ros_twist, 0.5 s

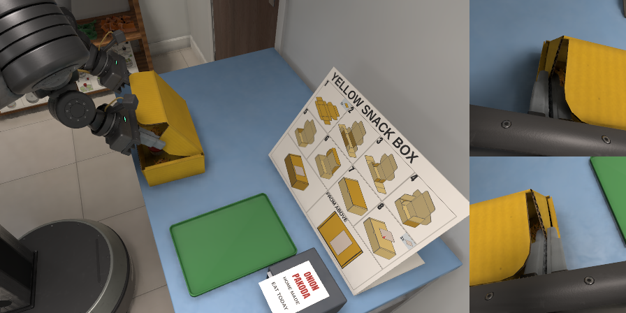R 532 -108 947, 69 0 -72, 0 -100 0, 2. L 532 107 948, 69 0 -72, 0 -100 0, 2. Base. Camera 543 -664 1528, 20 61 -77, 95 -31 0

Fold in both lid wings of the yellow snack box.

right_twist: {linear: {x: -0.001, y: -0.001, z: -0.003}, angular: {x: 0.01, y: -0.02, z: 0.01}}
right_gripper: {position: 0.000}
left_twist: {linear: {x: -0.001, y: -0.001, z: -0.003}, angular: {x: 0.00, y: -0.03, z: -0.01}}
left_gripper: {position: 0.000}
cmd_vel: {linear: {x: 0.000, y: 0.000}, angular: {z: 0.000}}
